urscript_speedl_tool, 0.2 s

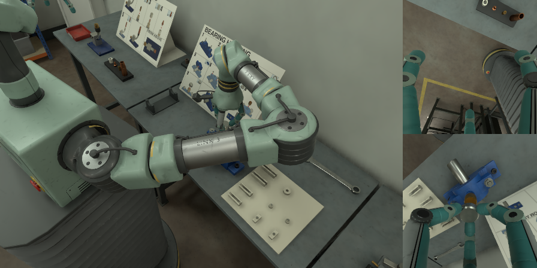R 77 626 606, 0 100 0, 41 0 91, 27, tips 0 -23 146, 18 10 145, -17 10 145. L -585 468 1066, 0 100 0, 100 0 4, 142, tips 0 82 147, 71 -41 147, -71 -41 147. Base. Camera 792, 0 75 67, 100 0 0

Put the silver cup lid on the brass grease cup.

speedl(in_tool([0.009, 0.003, 0.039, 0.00, 0.00, -0.05]), a=5) # right
rq_move(233) # right
set_thumb([0.000, 0.000, 0.000]) # right
set_index([0.000, 0.000, 0.000]) # right
set_middle([0.000, 0.000, 0.000]) # right
speedl(in_tool([0.000, 0.000, 0.000, 0.00, 0.00, 0.00]), a=5) # left
rq_move(0) # left
set_thumb([0.000, 0.000, 0.000]) # left
set_index([0.000, 0.000, 0.000]) # left
set_middle([0.000, 0.000, 0.000]) # left
set_base([0.000, 0.000, 0.00])
